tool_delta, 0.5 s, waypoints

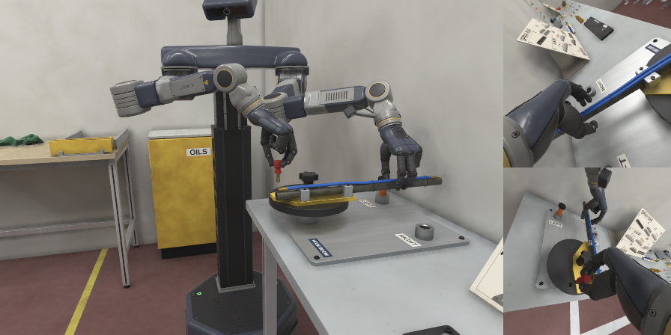R 63 190 816, 0 100 0, 96 0 -27, 13, tips 15 32 124, 24 59 125, 7 62 125, -10 43 56, -22 42 51. L 354 242 798, 0 100 0, -23 0 97, 40, tips 14 -19 124, 24 -74 126, 6 -74 125, -10 -40 64, -22 -40 58. Base. Camera 345, 0 24 97, 100 1 0

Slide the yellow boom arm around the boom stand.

R500500500500500500488t502520493i498490496m500490496r500500500l501499501 L500501468500500500505t500502500i500497500m500497500r500500502l500501501 B500500500
